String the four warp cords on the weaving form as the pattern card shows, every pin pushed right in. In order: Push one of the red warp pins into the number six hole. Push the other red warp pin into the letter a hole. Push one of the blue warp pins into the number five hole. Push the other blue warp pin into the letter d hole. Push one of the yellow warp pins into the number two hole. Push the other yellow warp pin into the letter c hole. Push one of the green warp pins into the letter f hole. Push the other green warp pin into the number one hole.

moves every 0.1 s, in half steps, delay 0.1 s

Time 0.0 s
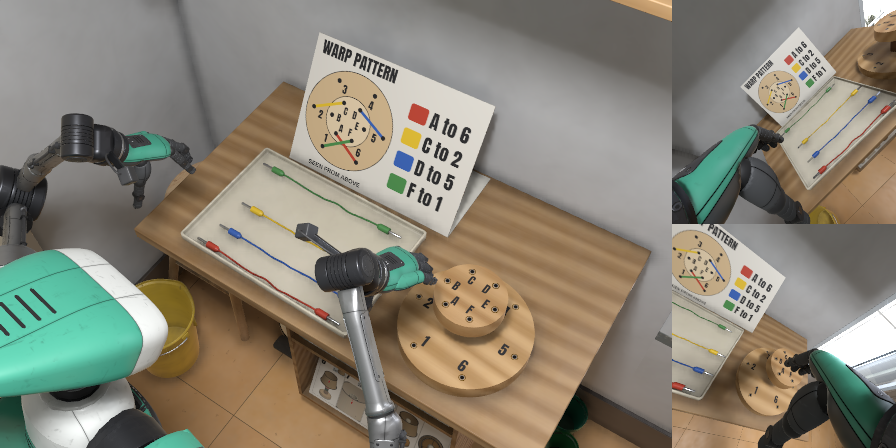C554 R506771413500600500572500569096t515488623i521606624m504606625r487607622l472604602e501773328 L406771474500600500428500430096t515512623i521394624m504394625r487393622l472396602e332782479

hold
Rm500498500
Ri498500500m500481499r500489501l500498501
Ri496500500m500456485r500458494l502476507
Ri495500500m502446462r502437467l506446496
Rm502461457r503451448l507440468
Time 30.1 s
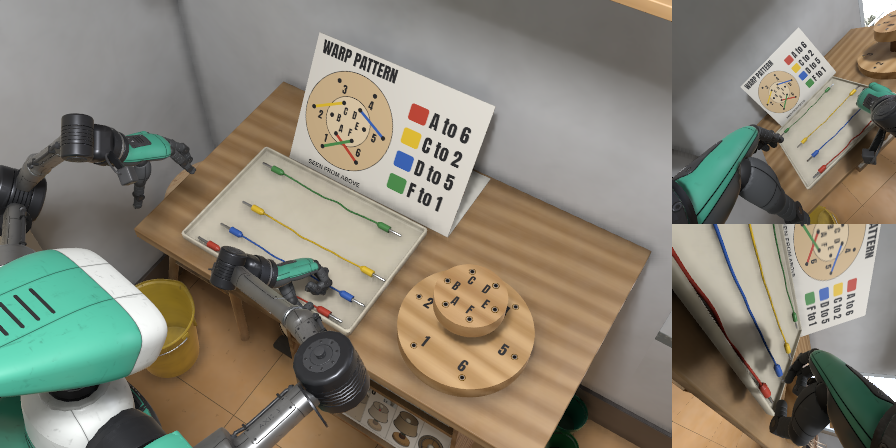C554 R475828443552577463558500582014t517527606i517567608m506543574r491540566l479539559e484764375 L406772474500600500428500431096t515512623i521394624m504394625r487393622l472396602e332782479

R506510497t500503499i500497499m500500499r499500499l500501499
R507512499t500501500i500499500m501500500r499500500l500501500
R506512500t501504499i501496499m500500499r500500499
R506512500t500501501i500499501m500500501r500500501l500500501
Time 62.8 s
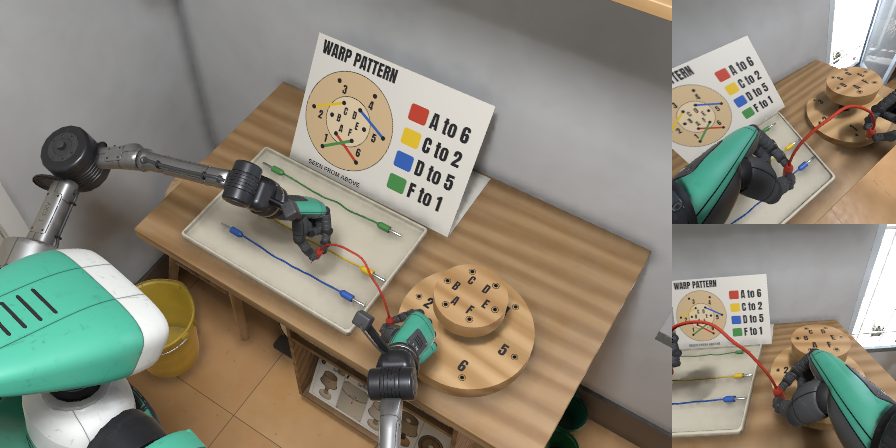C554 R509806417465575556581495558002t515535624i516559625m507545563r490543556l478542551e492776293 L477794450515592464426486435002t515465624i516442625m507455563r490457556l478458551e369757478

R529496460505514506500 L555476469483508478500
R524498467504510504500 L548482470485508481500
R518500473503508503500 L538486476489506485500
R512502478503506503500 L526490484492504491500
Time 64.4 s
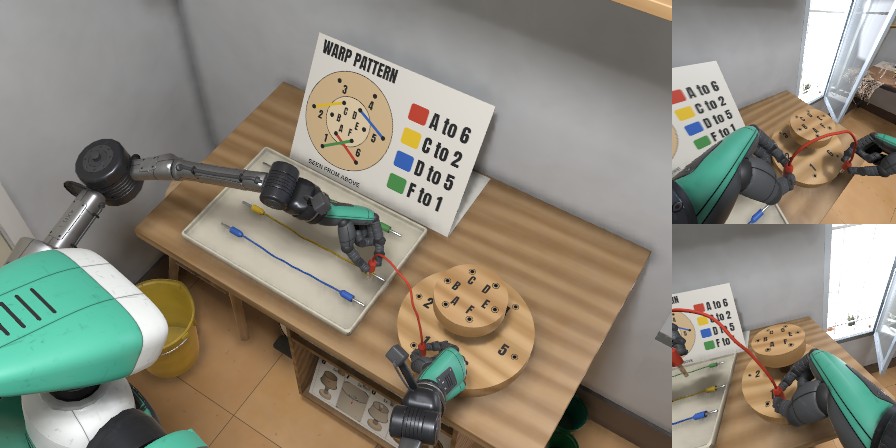C554 R523807405470569566590497544002t515535624i516559625m507545563r490543556l478542551e484775283 L501786438528580448417493445003t515466624i516441625m507455563r490457556l478458551e384762473

R532512490503508503500 L554496479497504494500t502484495i503516494
R533512492503508503500 L555494480496504493500t502482493i503519492
R532514490503508503500 L556496482498502491500t502484494i503517493
R529514490506508503500 L555498480499502493500t502482493i503519492
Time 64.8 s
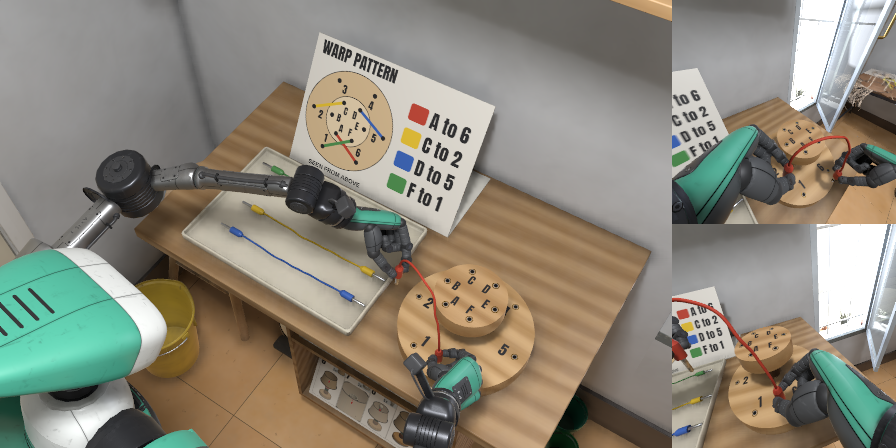C554 R530811402473567569593498538002t515535624i516559625m507545563r490543556l478542551e484775283 L514785433530578445415496448002t515466624i516442625m507455563r490457556l478458551e396763465

R527514494506508503500 L551498479499504493500t503479492i504521491
R527516497 L549500480497504494500t503476491i505524490
R526518498501504501500 L548504484497502494500t503474489i505526488
R523520498 L545510484497502494500
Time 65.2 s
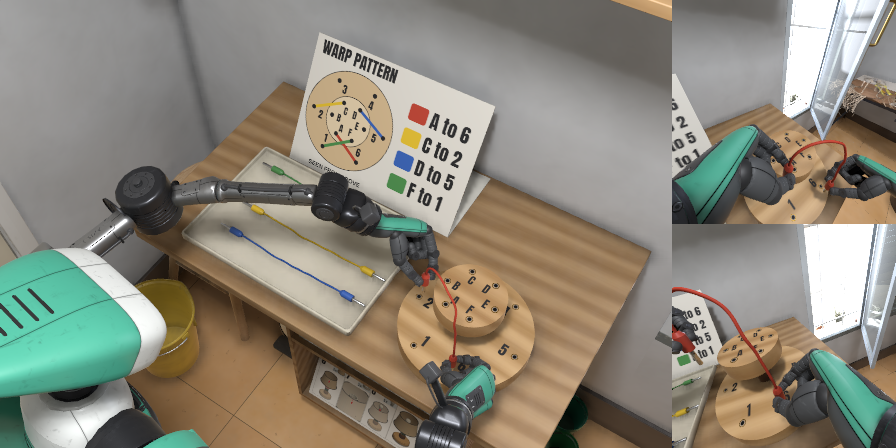C554 R536814402475564572594499534002t515535624i516559625m507545563r490543556l478542551e485776284 L525786429531576443413499450002t515465624i516442625m507455563r490457556l478458551e405766457

R520520498501504501500 L539514486
R517514498 L529514487499500496500i505526487
R510510499 L519510491t503478491i504523489
R504504502 L510504496500500497500t502486495i502515494
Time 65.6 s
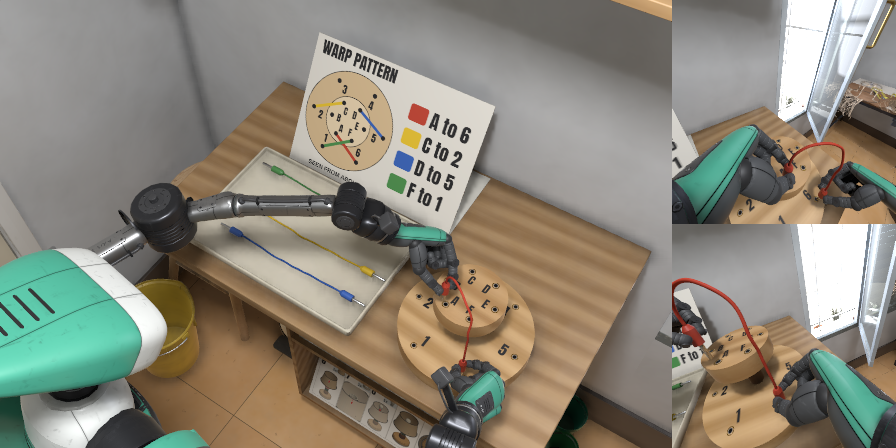C554 R540817401475564573595500532002t515535624i516559625m507545563r490543556l478542551e486776285 L531788426533574442413500451002t515465623i516442625m507455563r490457556l478458551e410768451

Lt502489497i502512496
hold
Li502512496
hold
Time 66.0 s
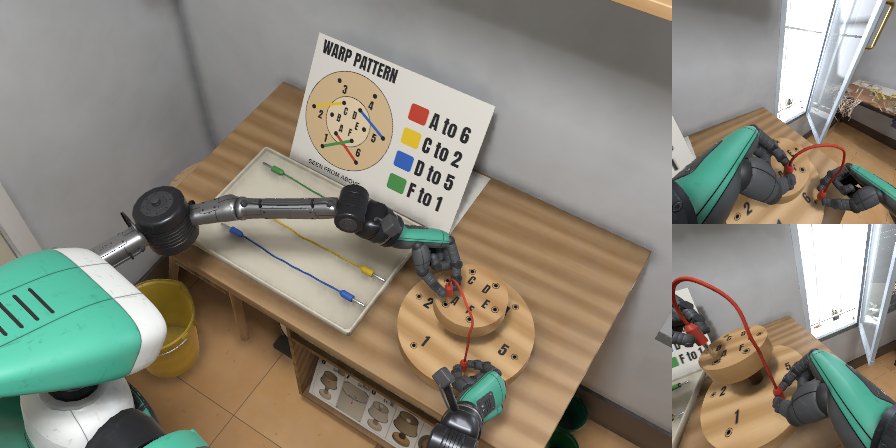C554 R540818402475564573595499532002t515535624i516559625m507545563r490543556l478542551e487777286 L532789426533574442413501451003t515466624i517442626m507455563r490457556l478458551e411768450

hold
hold
L497502500
L496504501
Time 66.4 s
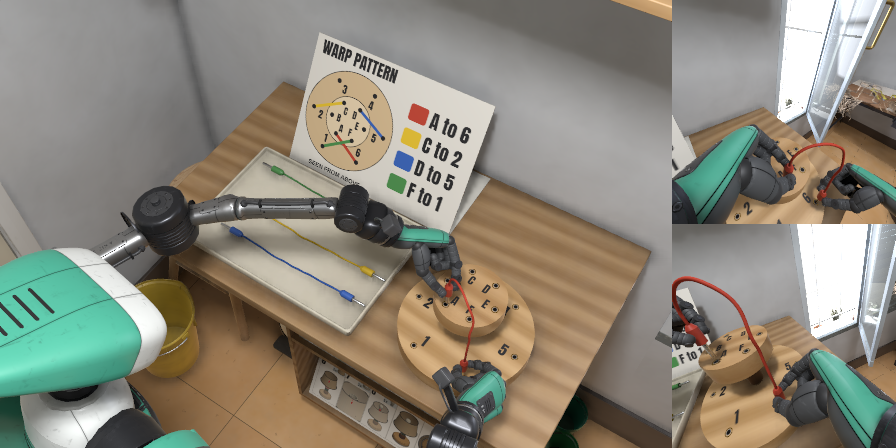C554 R540818402475564573595499532002t515535624i516559625m507545563r490543556l478542551e487777286 L532789426533574442413501451003t515466624i516442625m507455563r490457556l478458551e411768450

L497508503
L497508503e498498504
L499508501
L500508500
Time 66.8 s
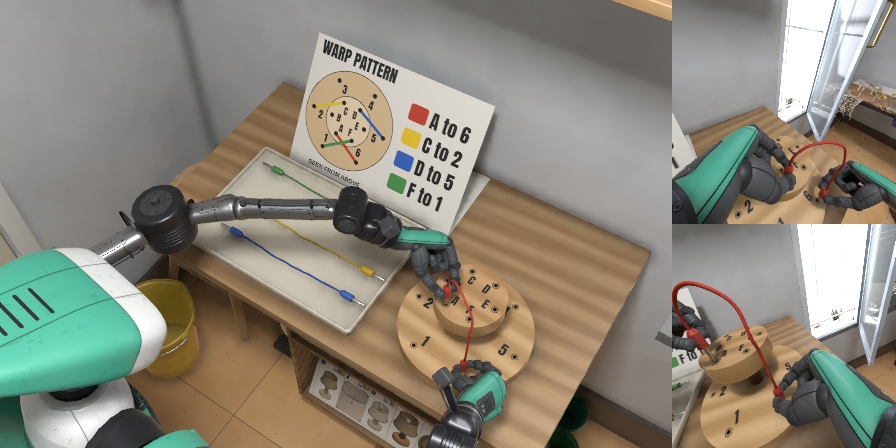C554 R540818402476564573595499532002t515535624i516559625m507545563r490543556l478542551e487777286 L532790427533574442413501451003t515466624i516442625m507455563r490457556l478458551e410769451

L499510499
L499508499
L500508500
L499506499
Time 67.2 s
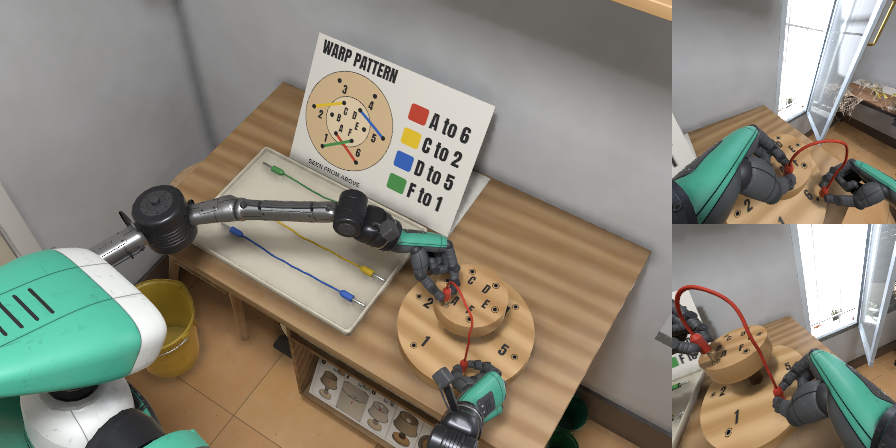C554 R540818402476564573595499532002t515535624i516559625m507545563r490543556l478542551e487777286 L532792427533574442413501451003t515466624i516442625m507455563r490457556l478458551e410769452

L499506499
hold
hold
L500502500
L500504500t502486495i502514495
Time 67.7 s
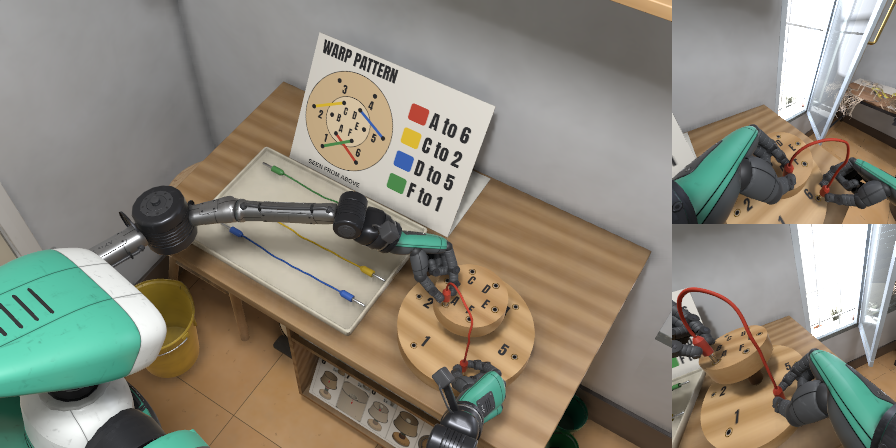C554 R540818402476564573595499532002t515535624i516559625m507545563r490543556l478542551e487777286 L532793426533574442413501451003t516466624i516442625m507455563r490457556l478458551e410770452

Rt500513495 L500506500t502485495i502515494
L500508500t502482493i503518492
L499512501t502478492i504522491
L499512501t503475490i505524489
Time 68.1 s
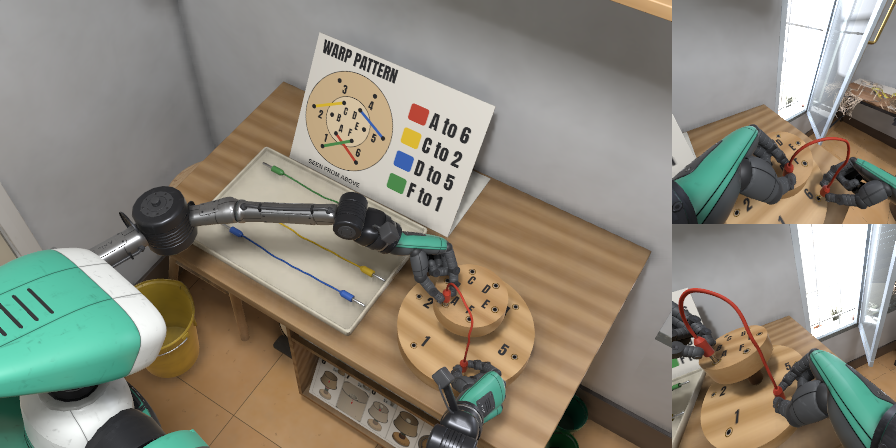C554 R540818402476564573595499532002t514535624i516560625m507545563r490543556l478542551e487777286 L532794427533574442413501451002t516466624i516442625m507455563r490457556l478458551e410770452

L500512500t503472488i505527487
L501512499t503469485i506530484
L500514497t503468484i506532483
L499514499t503469485
